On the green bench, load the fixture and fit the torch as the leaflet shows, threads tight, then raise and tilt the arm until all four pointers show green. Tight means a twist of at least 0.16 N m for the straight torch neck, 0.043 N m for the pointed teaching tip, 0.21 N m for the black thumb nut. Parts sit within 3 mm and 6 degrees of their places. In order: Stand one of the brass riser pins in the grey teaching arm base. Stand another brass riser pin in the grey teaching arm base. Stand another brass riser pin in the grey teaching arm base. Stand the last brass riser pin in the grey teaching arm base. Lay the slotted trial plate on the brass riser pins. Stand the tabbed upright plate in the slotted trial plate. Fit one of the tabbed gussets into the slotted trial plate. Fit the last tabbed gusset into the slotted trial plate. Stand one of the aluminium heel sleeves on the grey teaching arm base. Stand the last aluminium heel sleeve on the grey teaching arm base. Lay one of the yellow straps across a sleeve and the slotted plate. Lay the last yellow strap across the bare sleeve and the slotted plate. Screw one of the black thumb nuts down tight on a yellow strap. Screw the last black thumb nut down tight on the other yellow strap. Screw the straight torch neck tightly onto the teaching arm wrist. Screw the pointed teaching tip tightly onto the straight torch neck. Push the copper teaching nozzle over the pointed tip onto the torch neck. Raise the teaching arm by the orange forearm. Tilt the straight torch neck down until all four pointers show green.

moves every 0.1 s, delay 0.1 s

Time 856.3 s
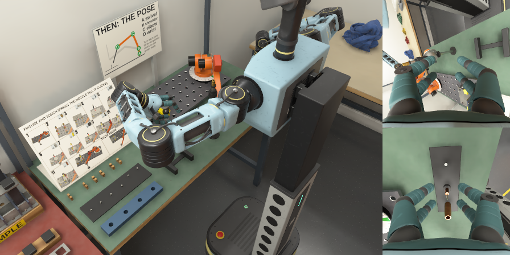C545 R582756601500600500571500430042t519470631i519529631m481529631r481471631e650669586 L478712486569567528440574470038t518527631i519473631m481473631r481527631e474665402

hold
R500499499
hold
hold
R498502500500482500500t500512500i500488500m500488500r500512500
R496505500500464500500t500507499i500490498m500490498r500510498
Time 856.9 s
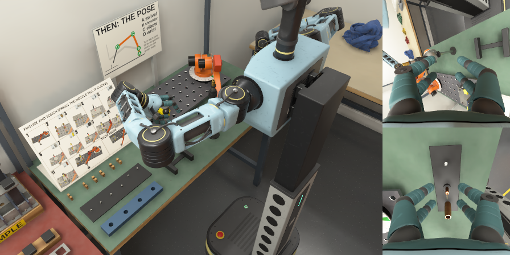C545 R581756601500600500571500430042t519470631i519529631m481529631r481471631e649669586 L478712486569567528440574470038t518527631i519473631m481473631r481527631e474665402

R494508500500449500500t500504500i500496500m500496500r500504500
R493509500500444500500t500505500i500495500m500495500r500505500
R493509500501442500500t500508498i500489497m500489497r500511497
R493510499501441501500t500518493i500474489m500474489r500526489
R494514499500444501500t500504499i500495499m500495499r500505499e488504507
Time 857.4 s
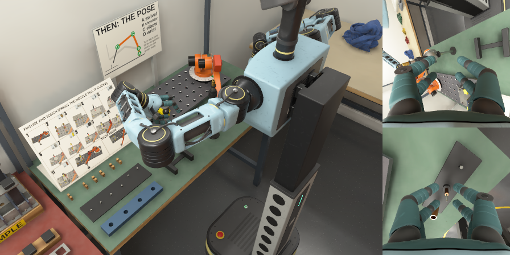C545 R578759601500600500599500489021t519481631i519519631m481519631r481481631e646671588 L478712486569567528440574470038t518527631i519473631m481473631r481527631e474665402

R494518500500450500500t500508498i500489496m500489496r500511496e487505507
R496522500500466500500t500492504i500513506m500512506r500487506
R499524500r500490504
R500518499i500511504m500511504
Rm500506502
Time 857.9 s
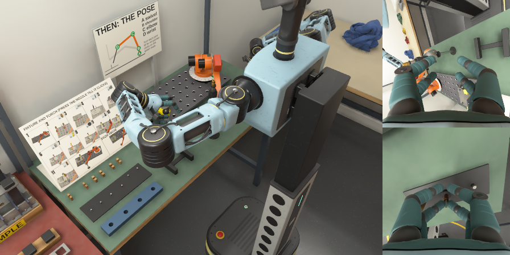C545 R576767601500600500587500550010t519486630i519512630m481512629r481488629e642674590 L478712486569567528440574470038t518527631i519473631m481473631r481527631e474665402

hold
hold
hold
hold
hold
R501485500
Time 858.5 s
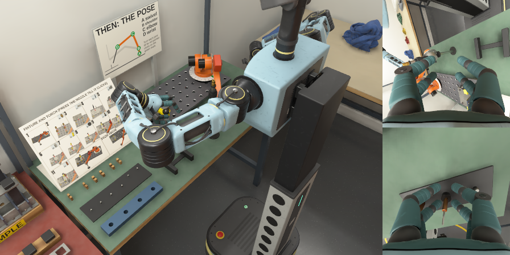C545 R576770601500600500586500551018t519483631i519517631m481517631r481483631e641675591 L478712486569567528440574470038t518527631i519473631m481473631r481527631e474665402

R502470499500501500500
R505464495500511500500
R508472492500520500500
R508497491500522500500
R506521494500517500500
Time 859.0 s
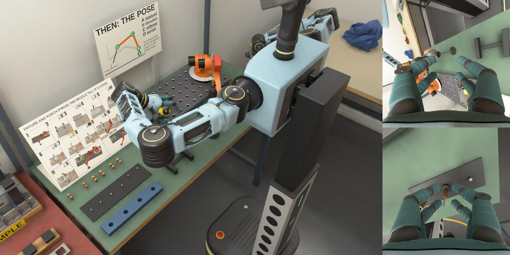C545 R578759600500600500592500539018t519483631i519517631m481518631r481483631e645671588 L479712486569567528440574470038t518527631i519473631m481473631r481527631e474665402

R503534496500510500500
R502532498
R501520499
R501509499
hold
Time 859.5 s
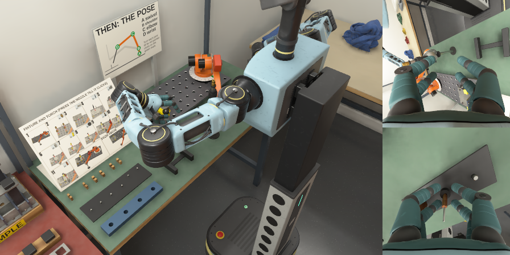C545 R578770599500600500596500527018t519483631i519517631m481518631r481483631e643674589 L478712486569567528440574469038t518527631i519473631m481473631r481527631e474665402

R501500499
hold
hold
hold
Rt500505500i500495500m500494500r500504500
hold
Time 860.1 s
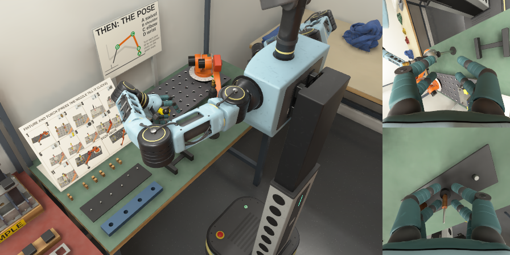C545 R578771599500600500596500527018t519483631i519517631m481518631r481483631e643675589 L478712486569567528440574470038t518527631i519473631m481473631r481527631e474665402

R500500500t500505500r500504500
Rt500505500i500495500m500494500r500504500
Rt500505500i500495500m500494500r500504500
Rt500505500i500495500m500494500r500504500
Rt500505500i500495500m500494500r500504500
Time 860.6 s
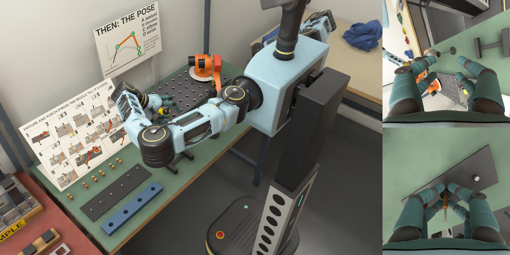C545 R578771599500600500596500527003t519491631i519510631m481509631r481489631e643675590 L478712486569567528440574470038t518527631i519473631m481473631r481527631e474665402

Rt500504500i500495500r500504500
Rm500499500r500504500
R501497500r500505500
R500484499500499500500t500504498i500494497m500494497r500505498
R498468496500497500500t500508497i500489495m500488495r500509496
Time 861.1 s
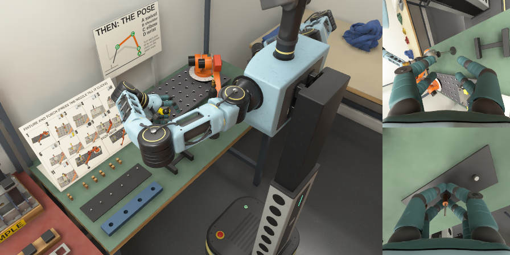C545 R578770599500600500596500527000t519494632i519507632m481507632r481493631e643675590 L478712486569567528440574470038t518527631i519473631m481473631r481527631e474665402

R493452489500488500500t500508496m500488494r500509495
R488442481500480500500i500489495
R484437475500473500500m500489495
R482435472500470499500t500507497
R482435471499468499500
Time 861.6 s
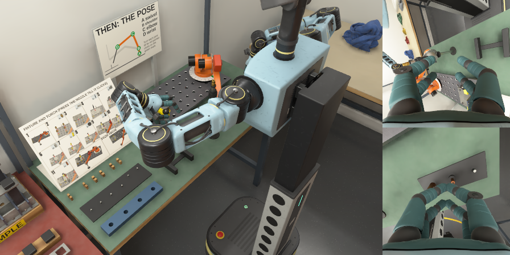C545 R574749593499600501587500549000t519495631i519506631m481504631r481493631e647670588 L479712486569567528440574470038t518527631i519473631m481473631r481527631e474665402

R481435471499467499500
R480437469499465499500
R479439467499463499500e474493515
R476442464500459500500e466491518
R475446462500457500500
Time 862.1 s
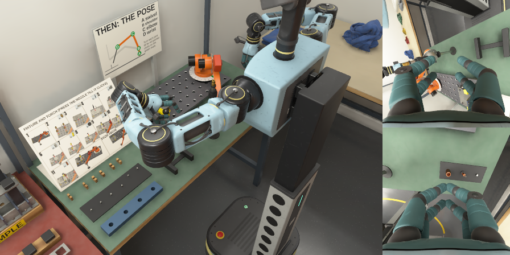C545 R565722580500600501553500585000t519495631i519506631m481504631r481493631e642667591 L479712486569567528440574470038t518527631i519473631m481473631r481527631e474665402

R474453460500455499500
R474459459499454499500
R473466459499454499500
R473472459499454500500
R473478459499454500500e444488505
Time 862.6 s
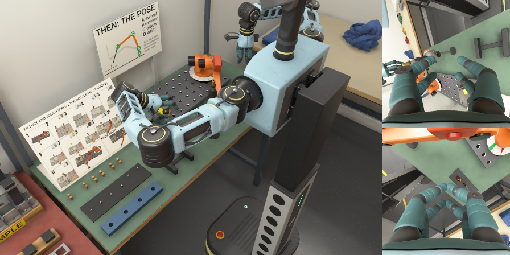C545 R554704564500600501490499600000t519495631i519506631m481504631r481493631e623663598 L478712486569567528440574470038t518527631i519473631m481473631r481527631e474665402

R474482459499454500500e443490500
R474484459499455500500e443491496
R473485459499455500500e443491492
R473486459499455500500e447484488
R474487460500455500500e451481485
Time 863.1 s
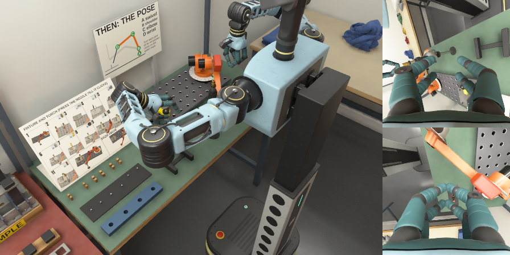C545 R542696547500600500430500572000t519495631i519506631m481504631r481493631e598659598 L478712486569567528440574470038t518527631i519473631m481473631r481527631e474665402

R474487460500455501500
R475486460499455501500e456484479
R474486460499455501500e459481476
R474487461499455500500e460483473
R475488462500456500500
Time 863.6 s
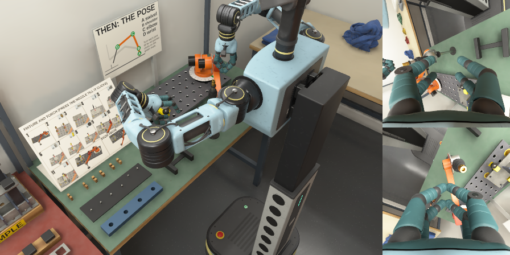C545 R530690530500600501401500513000t519495631i519506631m481504631r481493631e578651590 L478712486569567528440574470038t518527631i519473631m481473631r481527631e474665402

R477490465500459501500
R483501474499469501500
R491511484499481501500
R497513493499491501500
hold
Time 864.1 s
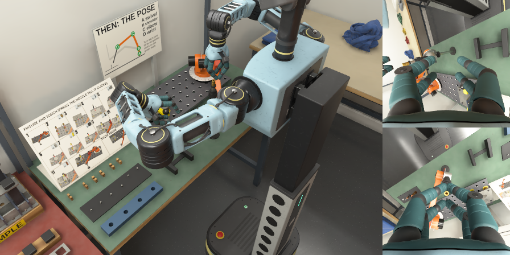C545 R521690518501600500406501466000t519495631i519506631m481504631r481493631e564649580 L478712486569567528440574470038t518527631i519473631m481473631r481527631e474665402

hold
hold
hold
hold
R502500500
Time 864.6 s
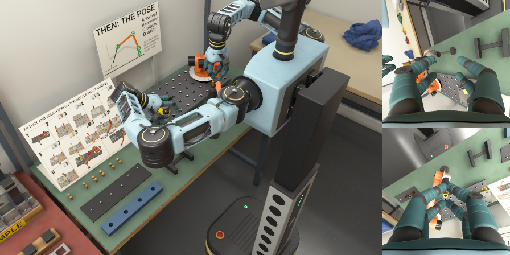C545 R521691518500600500407500464000t519495631i519506631m481504631r481493631e564650580 L478712486569567528440574470038t518527631i519473631m481473631r481527631e474665402

hold
hold
hold
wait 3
R508500508500511500500t500505497i500491495m500492495r500508496
R514500516500523500500t500498499i500499498m500500498r500501498
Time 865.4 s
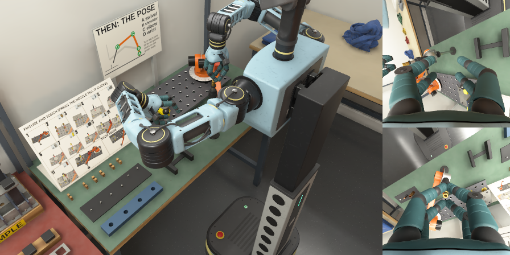C545 R521691518500600500406500465000t519495631i519506631m481504631r481493631e564651580 L478712486569567528440574470038t518527631i519473631m481473631r481527631e474665402

R520499525500535500500t500490500i500508500m500510500r500493500
R523499529500541500500t500488500i500511500m500513500r500490500
R524499531500545500500r500491501
R524500532500547500500
R524500532500547500500e538495518
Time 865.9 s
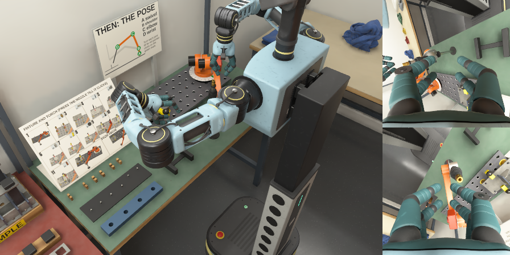C545 R529691529499600500402499518016t519483631i519516631m481516631r481484631e574650587 L478712486569567528440574470038t518527631i519473631m481473631r481527631e474665402

R525500532500547499500e540494516
R525499532500547499500
R525499531500547499500
R524500532500547500500
R524503532500547500500
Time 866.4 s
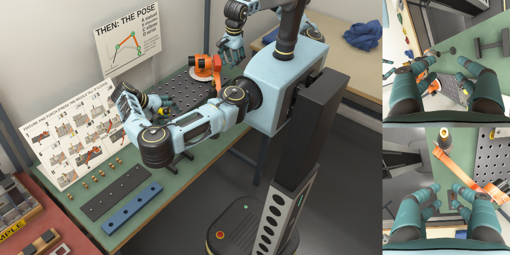C545 R539691542499600500436500577019t519482631i519517631m481518631r481483631e591649595 L478712486569567528440574470038t518527631i519473631m481473631r481527631e474665402

R524505532500547500500
R525508532500547499500
R525511531501547499500
R524515531501547499500e543508501
R524519531501547499500
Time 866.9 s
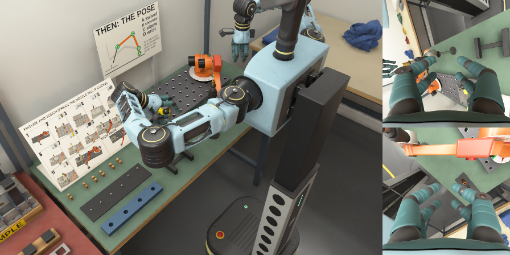C545 R549695556500600500501500600019t519482631i519517631m481518631r481483631e610652598 L478712486569567528440574470038t518527631i519473631m481473631r481527631e474665402

R524522532500547500500
R524526532500547500500
R524529532500547500500
R524533531501547500500
R524536531501547499500
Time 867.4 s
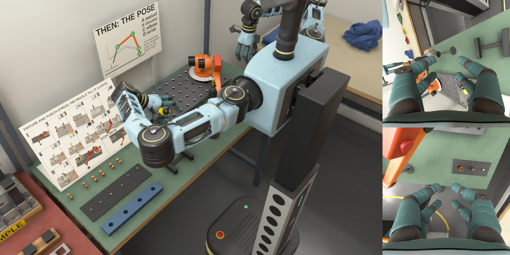C545 R559705570499600499565501576019t519482631i519517631m481518631r481483631e629658596 L478712486569567528440574470038t518527631i519473631m481473631r481527631e474665402

R524539531501547500500
R524541531501547500500
R524541532501547500500
R524541532501547500500
R524541532501547500500
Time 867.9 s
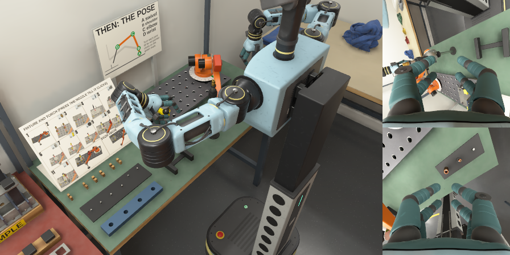C545 R568722583500600499599500515019t519482631i519517631m481518631r481483631e644664590 L478712486569567528440574470038t518527631i519473631m481473631r481527631e474665402

R524542531501546500500
R524542531501546500500
R523542531501546500500
R520544528501540500500
R517546522501533500500
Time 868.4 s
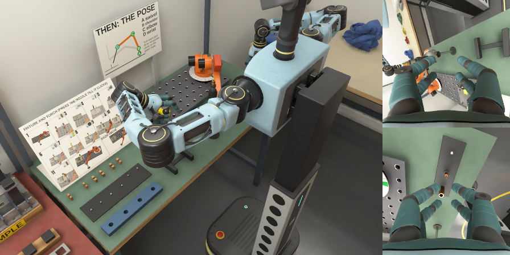C545 R578740597500600499586500449019t519482631i519517631m481518631r481483631e651667585 L478712486569567528440574470038t518527631i519473631m481473631r481527631e474665402

R511543514501520500500
R506537506501510500500
R501523502
R500511499
hold
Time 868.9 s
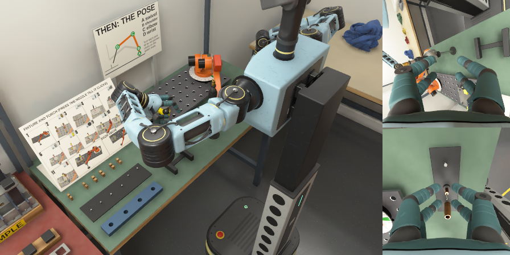C545 R582756602500600500572500430019t519482631i519517631m481518631r481483631e650668586 L478712486569567528440574470038t518527631i519473631m481473631r481527631e474665402

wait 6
R500500499
hold
hold
R500499499
hold
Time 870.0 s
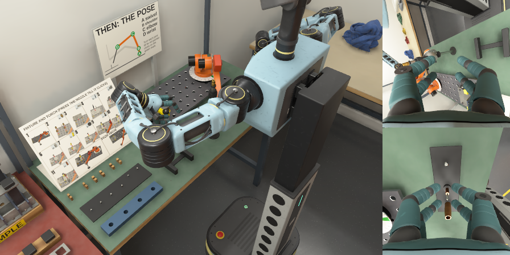C545 R581756601500600500572500430019t519482631i519517631m481518631r481483631e649669586 L478712486569567528440574470038t518527631i519473631m481473631r481527631e474665402

hold
R498502499500483500500
R496506499500465500500
R494508500500450500500
R493509500500444500500
R492509500500441500500
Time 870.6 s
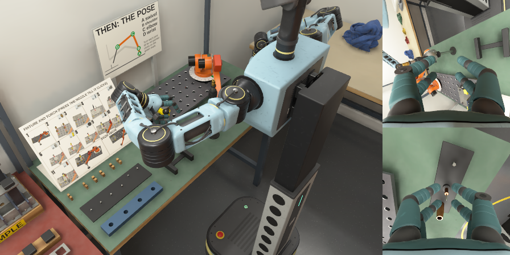C545 R580758601500600500593500464019t519482631i519517631m481518631r481483631e648669587 L478712486569567528440574470038t518527631i519473631m481473631r481527631e474665402

R493510499500441500500
R493514499500444500500
R494519499500451500500
R496523499500466501500
R499524500
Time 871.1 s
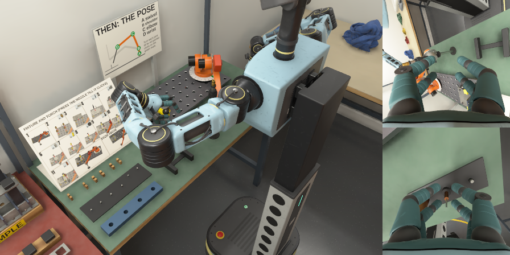C545 R576764601501600500591500542019t519482631i519517631m481518631r481483631e643672590 L478712486569567528440574470038t518527631i519473631m481473631r481527631e474665402

R501517500501494501500
hold
R501502499
R501500499500500500500
R501500499
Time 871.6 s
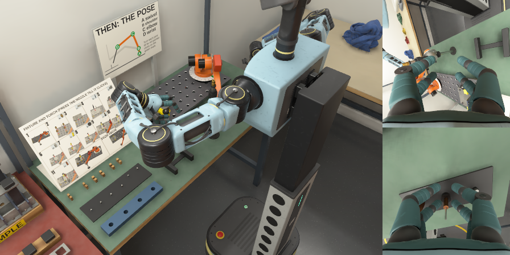C545 R576770601500600500586500551019t519482631i519517631m481518631r481483631e640674591 L479712486569567528440574470038t518527631i519473631m481473631r481527631e474665402

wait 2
Rt500504500i500495500m500495500r500505500
hold
Rt500504500i500495500r500505500
R500499500t500504500i500495500m500495500r500505500
Rt500504500i500495500m500495500r500505500
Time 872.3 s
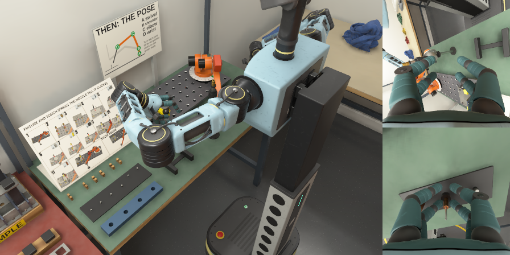C545 R576770601500600500586500551011t519486631i519513631m481514631r481487631e640674591 L478712486569567528440574470038t518527631i519473631m481473631r481527631e474665402

Rt500504500i500495500r500505500
Rt500504500i500495500m500501500r500500499
Rt500504500i500495500r500500499
Rt500504500
R501498499t500501500i500499499m500497499r500502499
